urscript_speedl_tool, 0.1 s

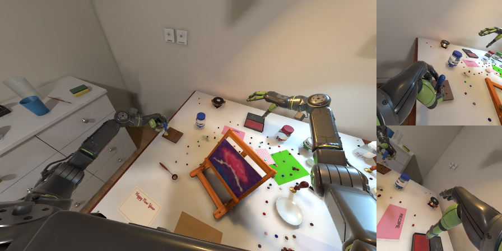R 355 426 505, -35 87 35, -63 -50 59, 96, tips 15 -12 123, 21 106 124, 4 106 125, -13 107 122, -28 104 102. L -119 521 448, 74 59 -31, -39 1 -92, 3, tips 18 -34 106, 19 -59 108, 7 -45 66, -10 -42 58, -22 -41 53. Base. Head 10 48. Camera 593, 0 74 67, 100 0 0

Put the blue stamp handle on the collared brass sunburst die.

speedl(in_tool([0.000, 0.000, 0.000, 0.00, 0.00, 0.00]), a=5) # right
rq_move(0) # right
set_thumb([0.000, 0.000, 0.000]) # right
set_index([0.000, 0.000, 0.000]) # right
set_middle([0.000, 0.000, 0.000]) # right
set_ring([0.000, 0.000, 0.000]) # right
set_little([0.000, 0.000, 0.000]) # right
speedl(in_tool([-0.013, 0.004, -0.002, 0.00, 0.00, 0.00]), a=5) # left
rq_move(255) # left
set_thumb([0.000, 0.000, 0.000]) # left
set_index([0.000, 0.000, 0.000]) # left
set_middle([0.000, 0.000, 0.000]) # left
set_ring([0.000, 0.000, 0.000]) # left
set_little([0.000, 0.000, 0.000]) # left
set_base([0.000, 0.000, 0.00])
set_head([0.00, 0.00])
